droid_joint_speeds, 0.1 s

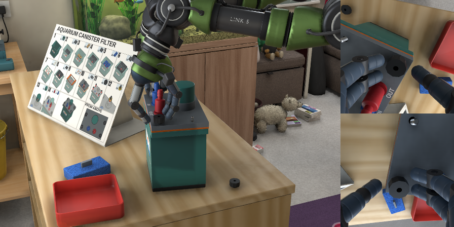R joints -16 38 55 -32 -83 -97, 715 -91 206, -1 13 -99, -43 89 12, 36, tips 0 -28 145, 12 25 146, -12 25 146. L joints -15 30 68 -21 -70 -136, 699 84 212, -8 -10 -99, 90 43 -12, 34, tips 0 27 145, 12 -24 147, -12 -25 147. Torso joints 845. Base. Camera 666 1128 672, 0 -92 -40, -100 0 -2

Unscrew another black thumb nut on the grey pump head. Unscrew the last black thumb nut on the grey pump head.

[-0.03, 0.28, -0.51, 0.00, -0.59, 1.33, 0.73, 0.000, 0.000, 0.000, 0.000, 0.000, 0.000, 0.000, 0.000, 0.000, 0.08, 0.00, 0.02, 0.73, 0.14, -1.35, 0.73, 0.000, 0.000, 0.000, 0.000, 0.000, 0.000, 0.000, 0.000, 0.000, 0.000, 0.000, 0.000, 0.00]
